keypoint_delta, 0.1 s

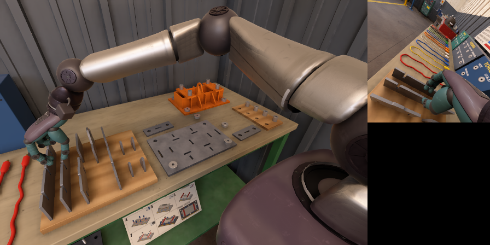R -346 342 328, 1 100 -1, -91 1 -42, 18, tips 15 31 124, 24 63 126, 6 64 125, -10 40 66, -22 39 59. Base. Camera 434, 0 56 83, 100 -1 0

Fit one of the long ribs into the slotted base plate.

R465501493500500505495500496t500500500i500500500m500500500r500500500l500500500 B500500500
